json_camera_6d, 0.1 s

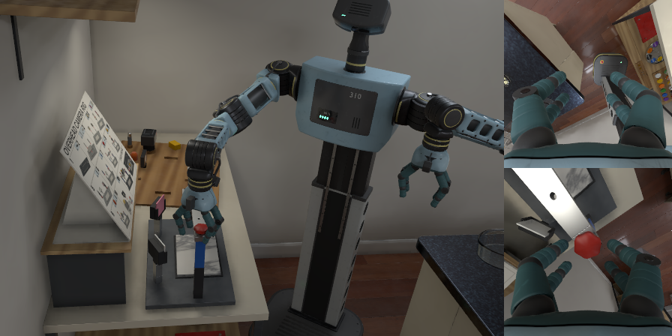R -140 163 1239, -9 88 46, 90 27 -34, 52, tips 19 -35 131, 19 34 131, -19 34 131, -19 -34 131. L 426 66 1213, -9 88 46, -89 -28 37, 60, tips 19 38 131, 19 -38 131, -19 -37 131, -19 38 131. Base. Camera 978, 9 -88 -46
{"right": {"position": [-0.140, 0.163, 1.239], "rotation": [0.425, -0.382, 0.821, 0.900, 0.273, -0.339], "gripper": 0.052, "thumb": [0.019, -0.035, 0.131], "index": [0.019, 0.034, 0.131], "middle": [-0.019, 0.034, 0.131], "ring": [-0.019, -0.034, 0.131]}, "left": {"position": [0.426, 0.066, 1.213], "rotation": [-0.456, 0.375, -0.807, -0.885, -0.285, 0.368], "gripper": 0.060, "thumb": [0.019, 0.038, 0.131], "index": [0.019, -0.038, 0.131], "middle": [-0.019, -0.037, 0.131], "ring": [-0.019, 0.038, 0.131]}, "base": [0.000, 0.000, 0.000]}

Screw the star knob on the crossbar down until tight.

{"right": {"position": [-0.132, 0.165, 1.238], "rotation": [-0.065, -0.466, 0.882, 0.993, 0.053, 0.101], "gripper": 0.052, "thumb": [0.019, -0.034, 0.131], "index": [0.019, 0.034, 0.131], "middle": [-0.019, 0.034, 0.131], "ring": [-0.019, -0.034, 0.131]}, "left": {"position": [0.426, 0.066, 1.213], "rotation": [-0.456, 0.375, -0.807, -0.885, -0.284, 0.368], "gripper": 0.060, "thumb": [0.019, 0.039, 0.131], "index": [0.019, -0.037, 0.131], "middle": [-0.019, -0.038, 0.131], "ring": [-0.019, 0.038, 0.131]}, "base": [0.000, 0.000, 0.000]}
